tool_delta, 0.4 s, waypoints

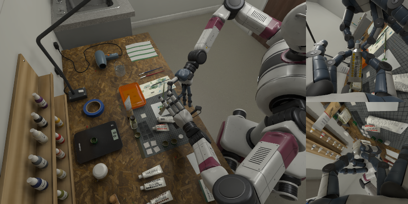R 88 687 544, -55 42 -73, 73 66 -17, 20, tips 0 -20 145, 23 102 129, 0 18 146, -23 102 129. L 77 698 518, -48 -3 88, 38 89 24, 22, tips 0 21 145, 23 -78 145, 0 -19 146, -23 -88 141. Camera 842, -1 80 59, 100 1 0

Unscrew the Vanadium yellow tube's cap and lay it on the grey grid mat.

R500500500500500602500t500502500i500500500m500499500r500500500 L500500500500500500484t500494498i500500500m500509497r500500500
